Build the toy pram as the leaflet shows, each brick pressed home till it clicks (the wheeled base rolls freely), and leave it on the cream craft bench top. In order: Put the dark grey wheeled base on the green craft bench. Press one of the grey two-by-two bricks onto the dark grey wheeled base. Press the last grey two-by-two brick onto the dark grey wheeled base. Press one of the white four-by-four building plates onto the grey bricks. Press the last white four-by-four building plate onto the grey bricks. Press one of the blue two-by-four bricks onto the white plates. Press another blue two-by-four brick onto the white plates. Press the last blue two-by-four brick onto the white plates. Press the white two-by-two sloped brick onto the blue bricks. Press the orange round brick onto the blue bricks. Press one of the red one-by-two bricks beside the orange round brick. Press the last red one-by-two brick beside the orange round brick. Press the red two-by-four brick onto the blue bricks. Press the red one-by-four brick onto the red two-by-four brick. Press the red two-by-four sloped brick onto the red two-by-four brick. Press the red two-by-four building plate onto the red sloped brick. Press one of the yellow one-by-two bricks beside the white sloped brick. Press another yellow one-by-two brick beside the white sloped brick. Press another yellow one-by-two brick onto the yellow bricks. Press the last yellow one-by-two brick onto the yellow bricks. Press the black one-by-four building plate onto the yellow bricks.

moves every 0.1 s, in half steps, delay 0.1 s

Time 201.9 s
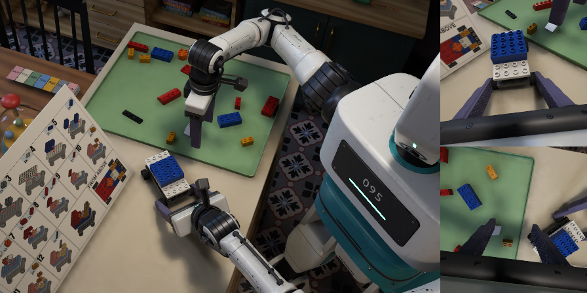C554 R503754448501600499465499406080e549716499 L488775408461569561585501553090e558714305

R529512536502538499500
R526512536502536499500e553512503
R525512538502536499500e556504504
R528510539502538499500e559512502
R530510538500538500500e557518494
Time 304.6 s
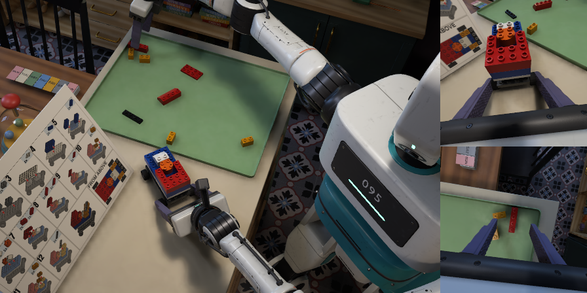C554 R456763538479598506530500595072e530700494 L488775408461569561585501553090e558714305

hold
R500500500503500501460
R500500500500500500460
R500500500500500500460
R498498501500500500460
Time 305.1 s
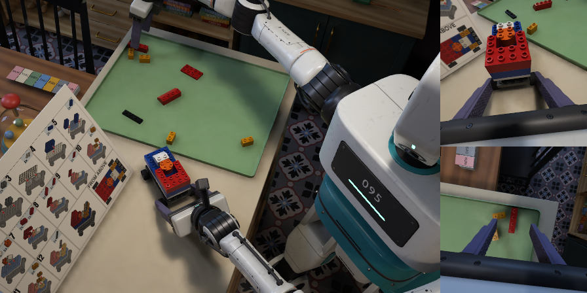C554 R456764538479598507530499595070e530701495 L488775408461569561585501553090e558714305

R500500500500500500480
R500500500
hold
R500520500
R503542501
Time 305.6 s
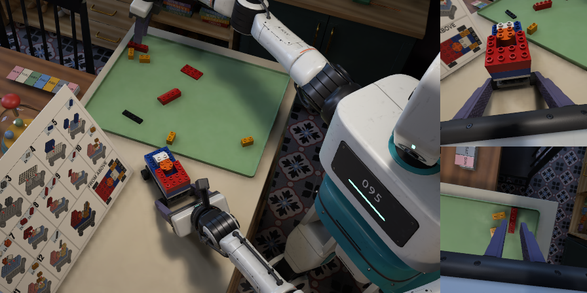C554 R456764538479597508530499595028e531701495 L488775408461569561585501553090e558714305

R501550502
R499544498
R497524499
hold
R500500500
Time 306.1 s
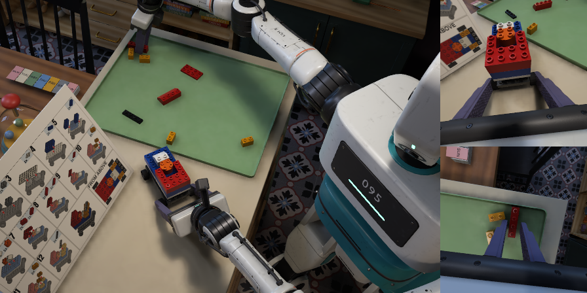C554 R456774538479598508530499595028e530702494 L488775408461569561585501553090e558714305

hold
hold
R500500500500500500472
hold
hold
hold
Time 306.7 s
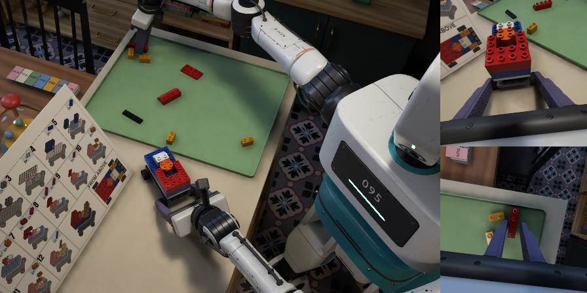C554 R456774538479597508530499595028e530702494 L488775408461569561585501553090e558714305

hold
hold
R500498500
R500480500
R501458497
R506456478499500498500
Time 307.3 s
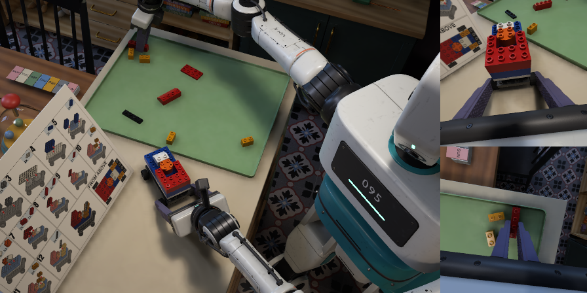C554 R456772538479597508530499595015e530702494 L488775408461569561585501553090e558714305

R510460462e537536511
R512464451500500500500e540542513
R518478429
R524494408
R525506398
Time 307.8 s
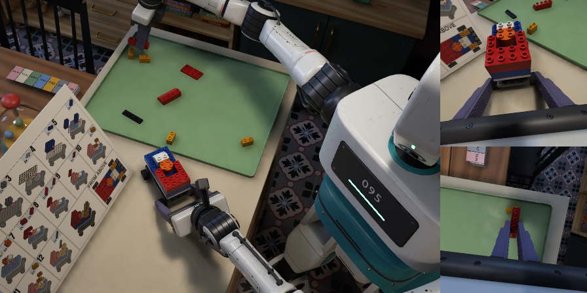C554 R458762527479597508530499595015e540710498 L488775408461569561585501553090e558714305

R524516400
R521532406
R517544420
R508552451
R502554480
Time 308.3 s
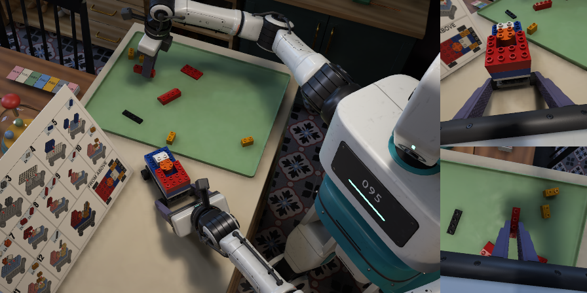C554 R464768502479597509531498595015e550720498 L488775408461569561585501553090e558714305

R500534496
R500512500
hold
hold
hold
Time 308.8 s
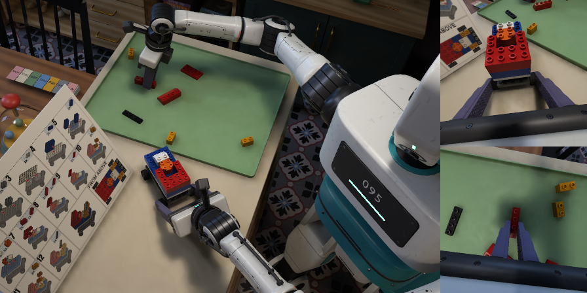C554 R464774500479598507530499595015e551721498 L488775408461569561585501553090e558714305

R500500500
hold
hold
hold
R500502500500500500517
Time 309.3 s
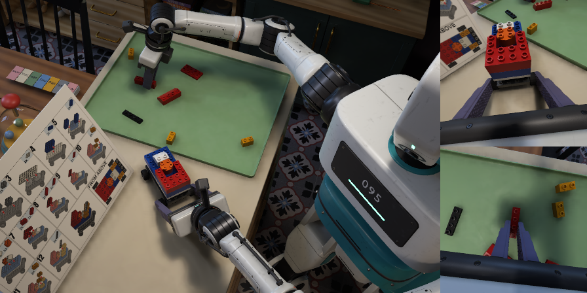C554 R464774500479598507530499595015e551721498 L488775408461569561585501553090e558714305

hold
hold
hold
hold
hold
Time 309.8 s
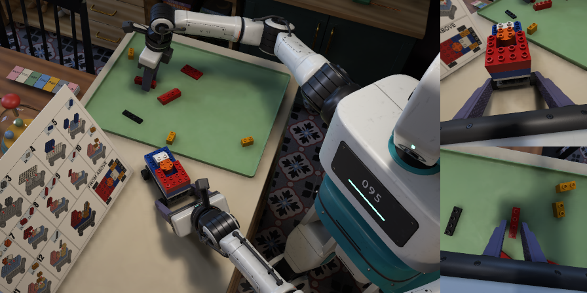C554 R464775500479598507530499595032e551721498 L488775408461569561585501553090e558714305

R500488500
R502464499
R501446497500500496500
R495448499496500481500
R489462502491500473500
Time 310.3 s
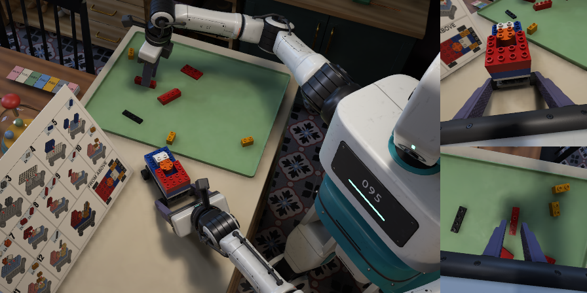C554 R465768500480598507530499595032e549720498 L488775408461569561585501553090e558714305

R488482503492500475500
R492496502494500483500
R497498502497500490500
hold
hold
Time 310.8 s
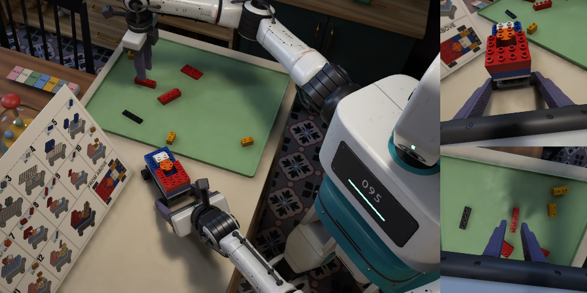C554 R462762500499600501530500595032e535707496 L488775408461569561585501553090e558714305

hold
R500526500
R501550502
R501554502
R500542500501498502500
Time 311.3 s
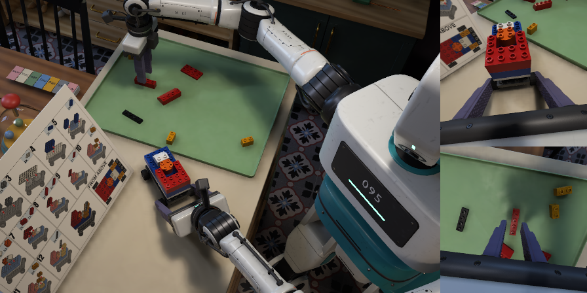C554 R462766500499600501530500595032e535707496 L488775408461569561585501553090e558714305

R500522500
hold
R500500500
hold
R500500500500500500468
hold
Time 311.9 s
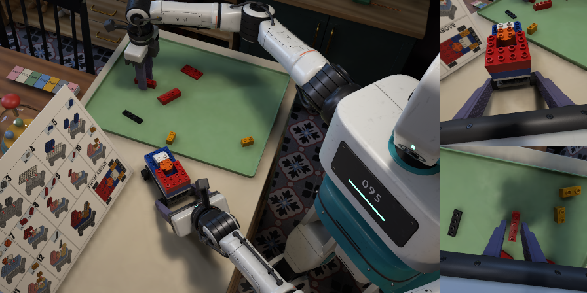C554 R462773501499600501529499596032e536709496 L488775408461569561585501553090e558714305

hold
hold
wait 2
R500496500
R500472500
R503448493
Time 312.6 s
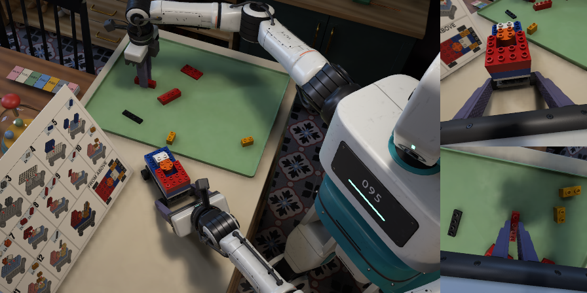C554 R462773501499600501529499596015e536708496 L488775408461569561585501553090e558714305

R512438465500492500500
R521440434499482498500
R525454413501476497500
R527466400499474498500
R527474397499474498500
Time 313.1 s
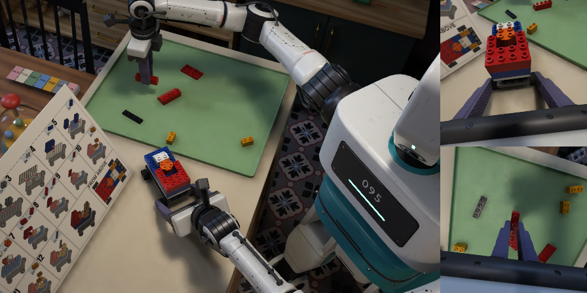C554 R466759488498600502518499598015e538710497 L488775408461569561585501553090e558714305

R525476398499474498500
R527480397496472498500
R531482395496472498500e485476498
R530480394499472498500
R528478395499472498500
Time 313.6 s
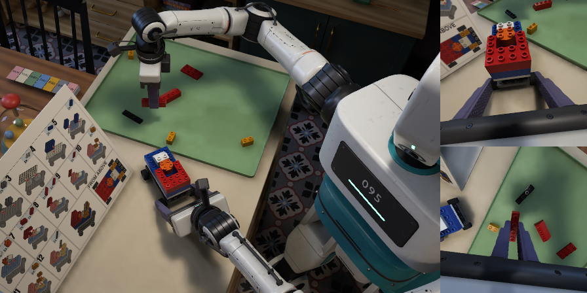C554 R473753464498600501496499600015e536708497 L488775408461569561585501553090e558714305

R525478394497474499500
R525480394497474499500
R524480392496472498500
R524480392496472498500
R525484394499472498500
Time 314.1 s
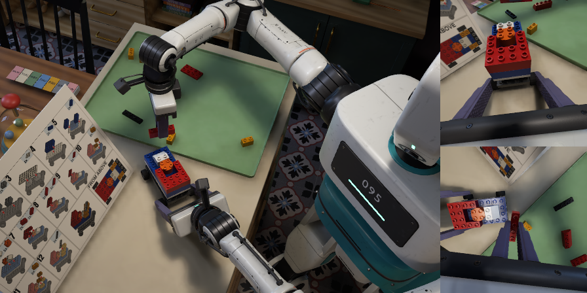C554 R481747436498600501471498596015e525694492 L488775408461569561585501553090e558714305

R525492398499474498500
R520506420497480499500e464458459
R515518447497486499500e476482472
R508516474e490492487
hold
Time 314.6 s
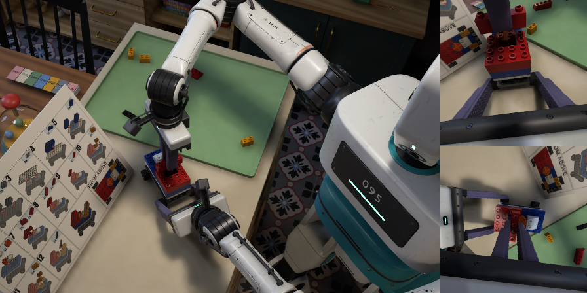C554 R487746411499600501449499586015e514679480 L488775408461569561585501553090e558714305

R499500498
hold
R500500500
hold
R502506503
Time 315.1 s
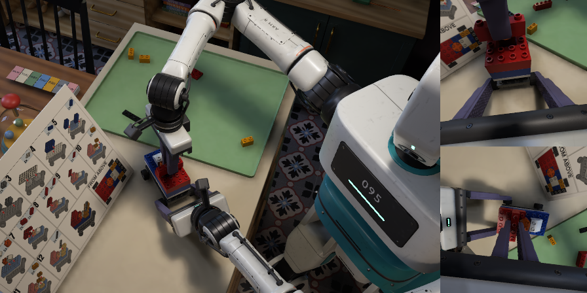C554 R487746410499600500449499586015e514678480 L488775408461569561585501553090e558714305

R503514505500498500500
R500514504
R498510501
R500506500
R500504500
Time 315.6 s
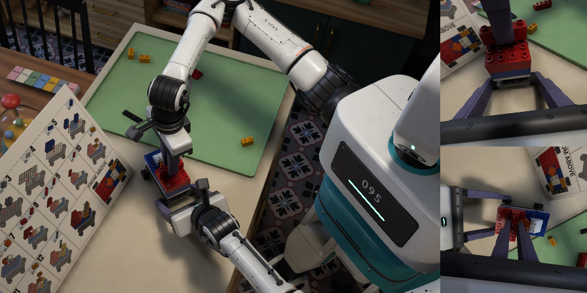C554 R487749411499600500448499585015e514679480 L488775408461569561585501553090e558714305

R499502503
R498502504
R497502499
R500502496
R501502495
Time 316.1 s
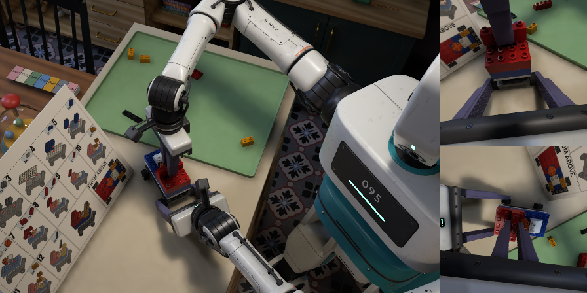C554 R487749411499600500448500585015e514679481 L488775408461569561585501553090e558714305

R505502497
R505502501
R503502505
R499502505
R498504504500500500500
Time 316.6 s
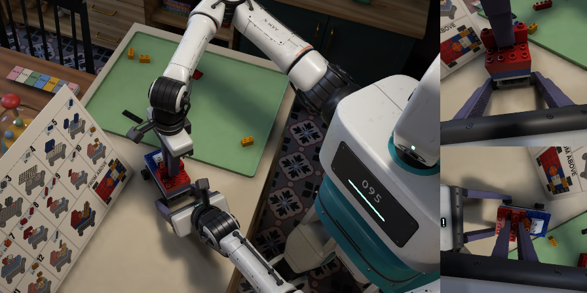C554 R488750411499600500448500585015e514679481 L488775408461569561585502553090e558714305

R498504501
R500506500
R500506500
R500508500
R498510501
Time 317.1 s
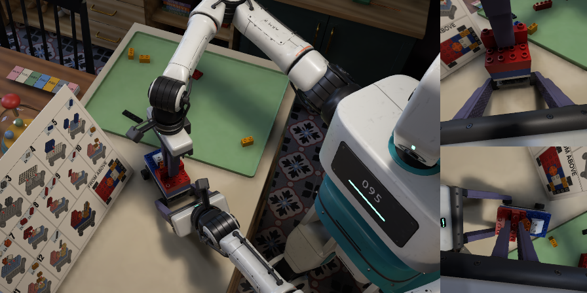C554 R488750411499600499448500585015e515680481 L488775408461569561585501553090e558714305

R498510501
R498508501
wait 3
R498504501
R499500498
hold
hold
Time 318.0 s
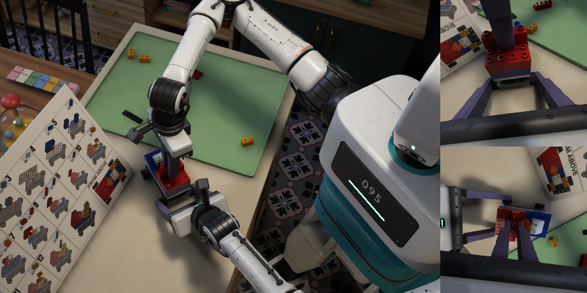C554 R488750411499600500448500585015e514679481 L488775408461569561585501553090e558714305

hold
R498500501
R498500501500500500540
R500500500500500500540
R500500500500500500540
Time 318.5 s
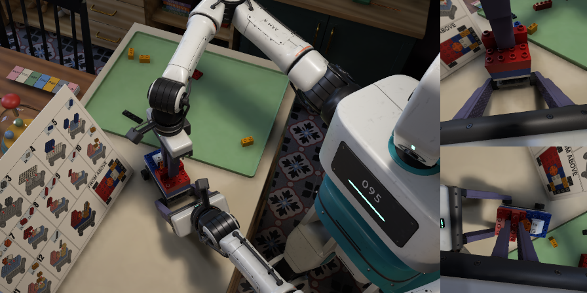C554 R488750411499600500448500585015e514679480 L488775408461569561585501553090e558714305

R500500500500500500540
R500500500500500500540
R500500500500500500540
hold
hold
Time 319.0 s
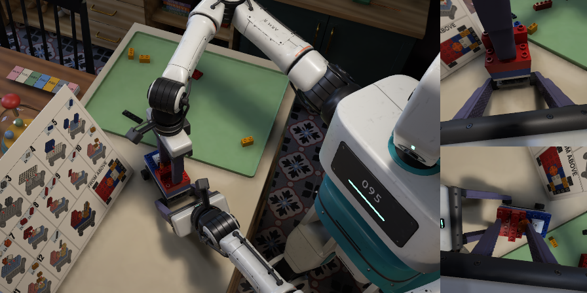C554 R488750411499600500448500585055e514679480 L488775408461569561585501553090e558714305

hold
hold
R500496500
R500476500
R500454504500502500500
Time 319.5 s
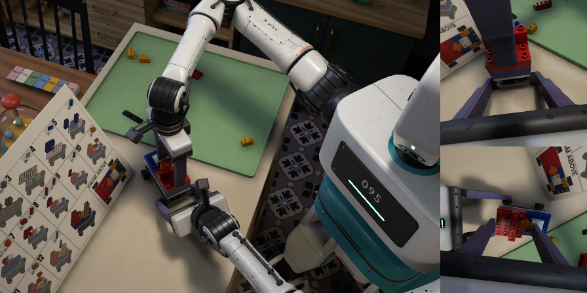C554 R488750411499600500448500585080e514679480 L488775408461569561585501553090e558714305

R499452526500512500500
R495464550500524500500
R494488564500532500500
R496506568500536500500
R496518568502536499500
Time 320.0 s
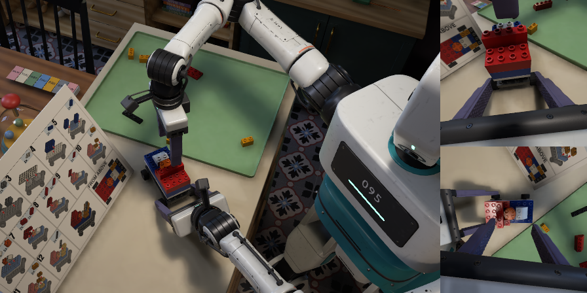C554 R486741421499600499465501594080e520684487 L488775408461569561585501553090e558714305

R494522569503536501500
R495524570503536501500
R495524570502536499500e537556520
R495522570502536499500e538548517
R496520572503536501500e538548512
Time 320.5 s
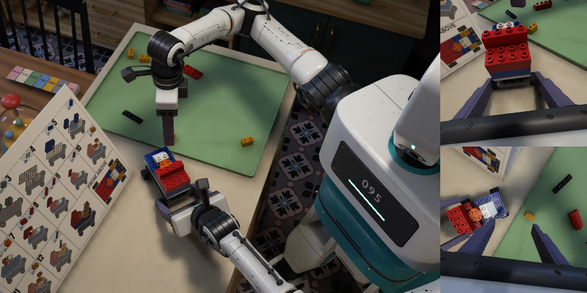C554 R484747439499600499499501600080e530702494 L488775408461569561585501553090e558714305

R495522570503536501500e537542511
R494524571501536502500e539528511
R495526570502534499500e540522513
R495524570502534499500
R494522569503536501500
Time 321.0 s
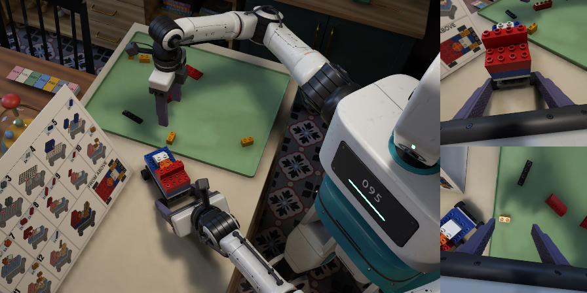C554 R483753457499600500530500596080e541712498 L488775408461569561585501553090e558714305

R496522568501536502500
R496524568501536502500
R494524569502536499500
R494524569502536499500
R493522567501534502500
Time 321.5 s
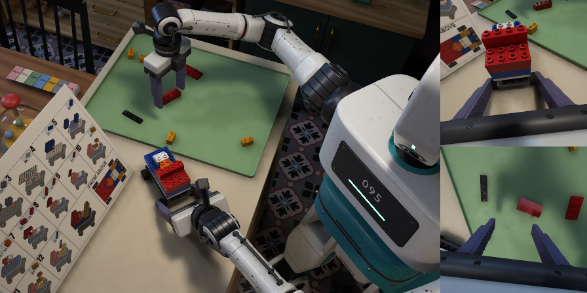C554 R480760477500600501563500578080e548718498 L488775408461569561585501553090e558714305

R496520556501528502500
R497514541503520501500
R497508523503510501500
hold
R500500500500500500500
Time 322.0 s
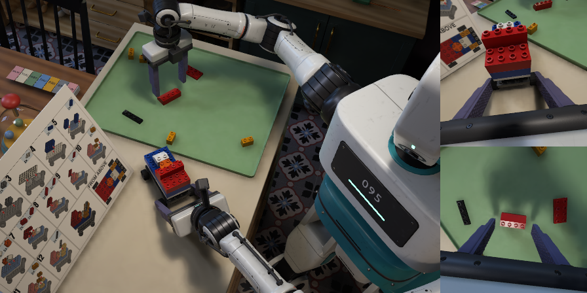C554 R479764489499600501577500564080e551720498 L488775408461569561585501553090e558714305

hold
hold
hold
R499522498
R501542497
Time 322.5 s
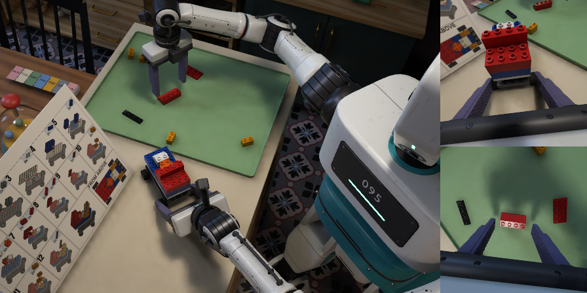C554 R479764489499600501577500564080e551720498 L488775408461569561585501553090e558714305

R502548499
R501542502
R500524500e507498503
R500508500
hold
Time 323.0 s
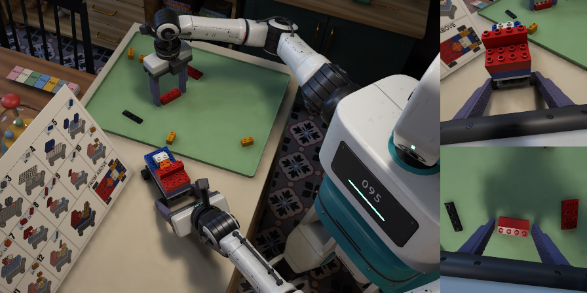C554 R479774488500600501577500564080e553722498 L488775408461569561585501553090e558714305

hold
hold
R500500500500500500460
R500500500500500500460
R500500500500500500460
R500500500500500500460
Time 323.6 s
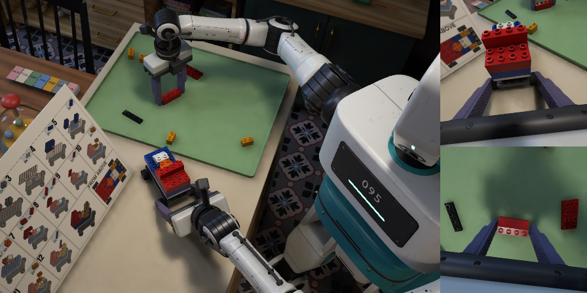C554 R479774489499600501577500564070e553722499 L488775408461569561585501553090e558714305

R500500500500500500490
R500500500500500500490
R500496500500500500490
R500474500
R499450498500498500500
R499446487500484500500
R500454472502472499500
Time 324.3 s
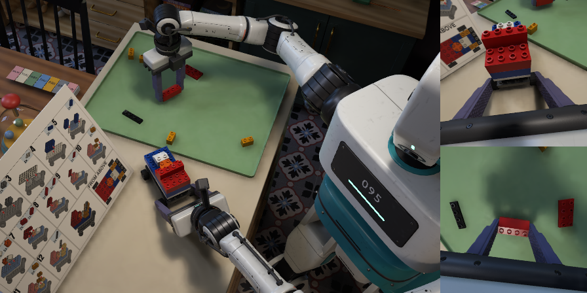C554 R479769488499600501576500565063e552721499 L488775408461569561585501553090e558714305

R504466465502466499500
R503476463499464498500
R503482463497462499500
R502486464500464500500
R502486464500464500500
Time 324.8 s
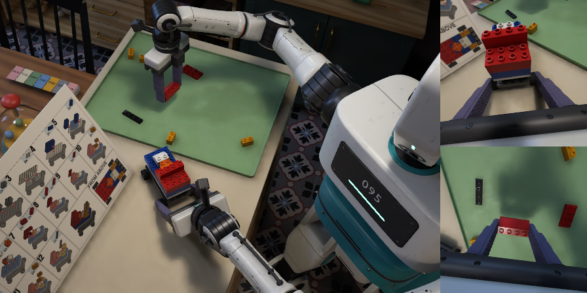C554 R480760479499600501553500585063e549718499 L488775408461569561585501553090e558714305

R503486466499464498500
R504488465499464498500
R505490462498464501500
R503490463498464501500
R503492463499464498500
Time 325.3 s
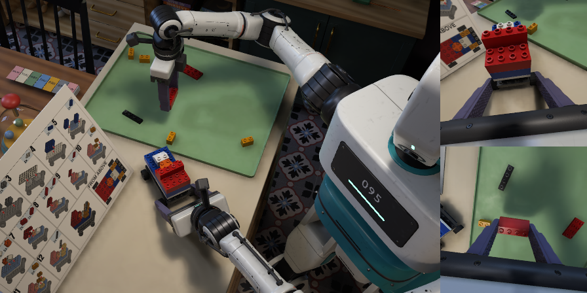C554 R482756470499600501521499598063e547716499 L488775408461569561585501553090e558714305

R503492463499464498500
R503488463498464501500
R504488465498464501500
R504488465500464500500
R504490465500464500500
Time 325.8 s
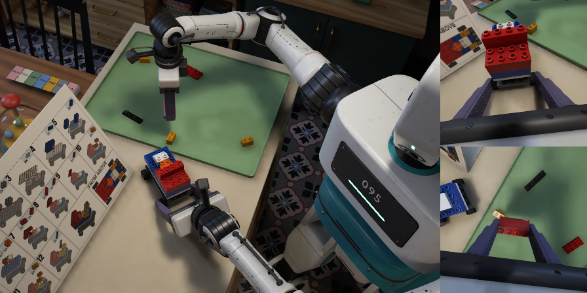C554 R484754461498600500489500599063e543713498 L488775408461569561585501553090e558714305

R504490465500464500500
R504490465499464498500
R504492465499464498500
R502492464498464501500
R502490464498464501500
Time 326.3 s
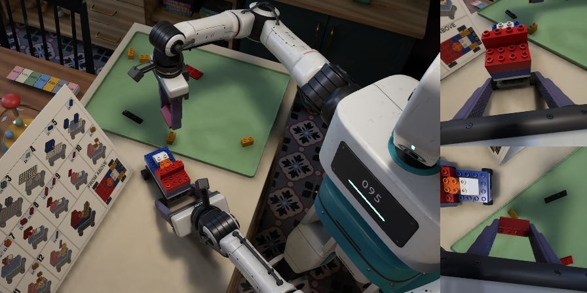C554 R486751451499600500453500588063e538709497 L488775408461569561585501553090e558714305

R503490463500462500500
R504492465500464500500
R503492466499464498500
R503490463499464498500
R503490463498464501500
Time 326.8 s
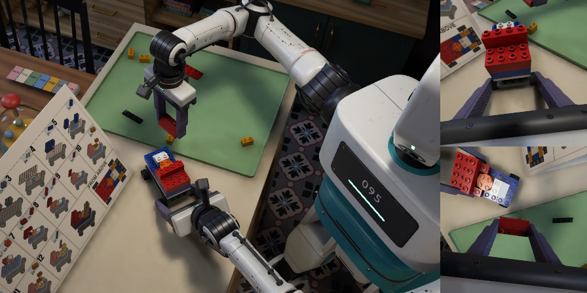C554 R487749443499600499428500569063e533703496 L488775408461569561585501553090e558714305

R504492465498464501500
R504492465500464500500
R503490463500464500500
R503490463498464501500
R504490465497464499500
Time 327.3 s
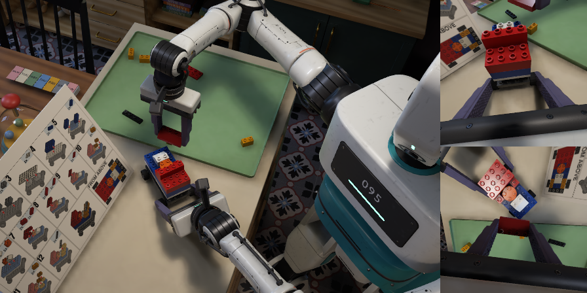C554 R487746434499600499408500540063e527696493 L488775408461569561585501553090e558714305

R504490465499464498500
R503492463500464500500
R503492463500464500500
R502492464500464500500
R503492463499464498500e479478480
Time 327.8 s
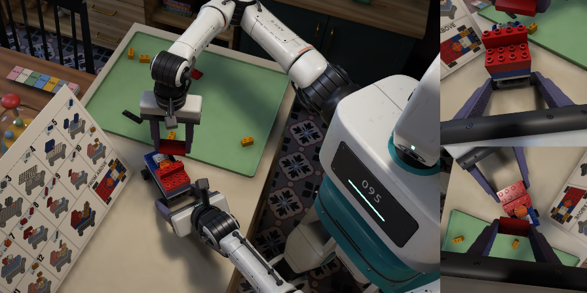C554 R488744424500600499400500503063e521687488 L488775408461569561585501553090e558714305

R503492463497464499500
R504494465498464501500
R504494465498464501500
R504496465500464500500
R503500466500466500500
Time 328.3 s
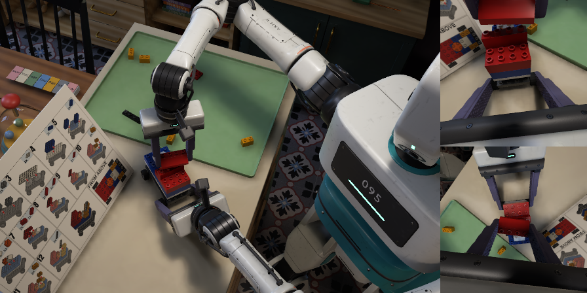C554 R488742415500600499405500469063e515681482 L488775408461569561585501553090e558714305

R502508473500472500500
R501516483498480501500
R500512493
R501504497
hold
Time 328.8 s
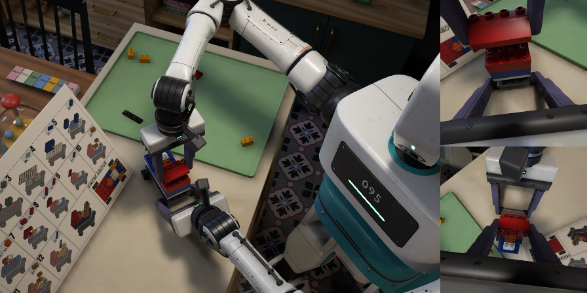C554 R488744410501600499414500448063e512677478 L488775408461569561585501553090e558714305

hold
hold
R501510502
R503520501
R503524501
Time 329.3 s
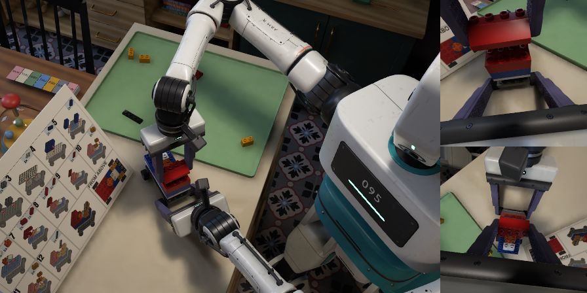C554 R488745409500600498414500449063e512678478 L488775408461569561585501553090e558714305

R500520500e500492496
R500514500e500492496
R500508500500498500500e499500498
R499508503
hold
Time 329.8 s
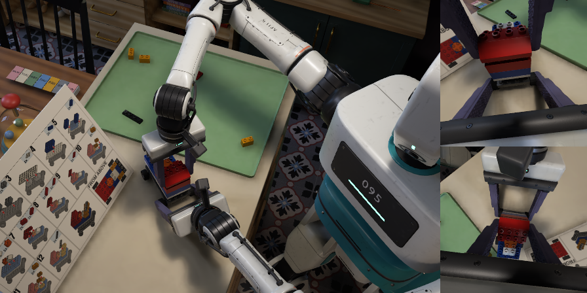C554 R489749409501600499414500448063e512677477 L488775408461569561585501553090e558714305

R500502500
R500502500
R499502503
R498502504
R497502499
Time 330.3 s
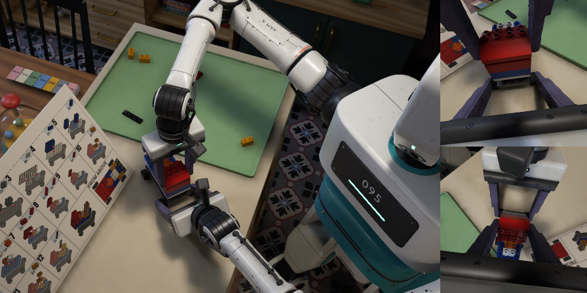C554 R489750410501600498415500448063e512678478 L488775408461569561585501553090e558714305

R498502497
R500502496
R503502498
R504502500
R505502504
